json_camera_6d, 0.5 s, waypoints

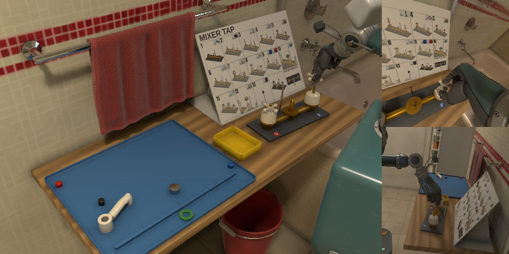R 398 -168 1202, -30 76 58, 18 -56 81, 8, tips 15 30 124, 16 62 125, 7 44 67, -10 42 59, -22 41 54. Base. Camera 698, 1 -82 -57
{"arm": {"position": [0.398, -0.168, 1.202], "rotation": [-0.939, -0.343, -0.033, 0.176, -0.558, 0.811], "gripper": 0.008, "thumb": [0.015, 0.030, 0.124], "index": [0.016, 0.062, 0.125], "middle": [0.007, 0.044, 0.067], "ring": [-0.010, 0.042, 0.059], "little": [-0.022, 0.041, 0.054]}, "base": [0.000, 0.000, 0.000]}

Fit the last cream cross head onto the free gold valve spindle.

{"arm": {"position": [0.412, -0.151, 1.228], "rotation": [-0.940, -0.340, -0.039, 0.172, -0.568, 0.805], "gripper": 0.000, "thumb": [0.015, 0.034, 0.123], "index": [0.016, 0.059, 0.124], "middle": [0.007, 0.044, 0.066], "ring": [-0.010, 0.042, 0.059], "little": [-0.021, 0.041, 0.054]}, "base": [0.000, 0.000, 0.001]}
